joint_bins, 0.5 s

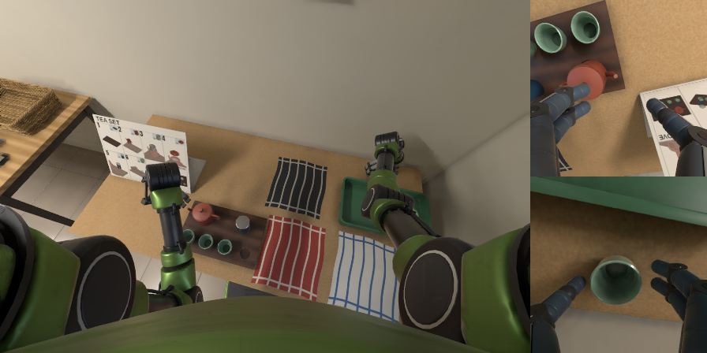R joints 24 35 45 -39 -65 -104, 611 -527 800, 0 0 -100, -4 100 0, 77, tips 0 -48 145, 12 46 147, -12 46 147. L joints 11 -11 132 -28 -91 -141, 395 336 953, 0 0 -100, 53 85 0, 66, tips 0 42 145, 12 -41 147, -12 -41 147. Torso joints 667. Base. Camera 99 1 1655, 48 1 -88, 2 -100 0

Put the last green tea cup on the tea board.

128 128 128 128 128 128 121 128 135 128 128 121 128 128 121 128 128 128 128 128 128 128 135 128 128 128 128 128 128 128 128 128 128 128 128 128
